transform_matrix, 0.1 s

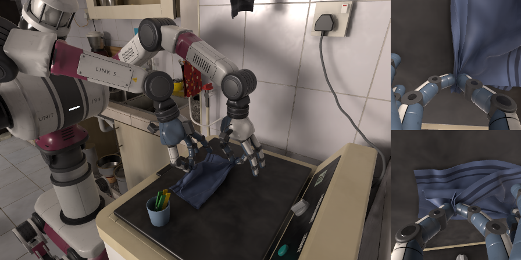R 627 75 67, 26 14 -95, -12 99 11, 0, tips 0 -11 146, 23 77 145, 0 6 147, -23 78 145. L 697 212 35, 0 0 -100, -100 0 0, 0, tips 0 10 144, 23 -77 145, 0 -8 146, -23 -78 145. Camera 988 -352 459, -55 70 -46, 80 60 -3
right matrix: -0.957 -0.124 0.263 0.627 -0.089 0.986 0.141 0.075 -0.277 0.111 -0.954 0.067; gripper: 0.000; thumb: 0.000 -0.011 0.146; index: 0.023 0.077 0.145; middle: 0.000 0.006 0.147; ring: -0.023 0.078 0.145
left matrix: 0.001 -1.000 0.001 0.697 -1.000 -0.001 -0.001 0.212 0.001 -0.001 -1.000 0.035; gripper: 0.000; thumb: 0.000 0.010 0.144; index: 0.023 -0.077 0.145; middle: 0.000 -0.008 0.146; ring: -0.023 -0.078 0.145

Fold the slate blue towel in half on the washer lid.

right matrix: -0.968 -0.061 0.244 0.613 -0.045 0.997 0.070 0.067 -0.247 0.057 -0.967 0.049; thumb: 0.000 0.006 0.138; middle: 0.000 -0.020 0.133; ring: -0.023 0.077 0.145
left matrix: 0.001 -1.000 0.001 0.696 -1.000 -0.001 -0.002 0.212 0.002 -0.001 -1.000 0.034; thumb: 0.000 -0.020 0.125; index: 0.023 -0.078 0.145; middle: 0.000 0.035 0.112
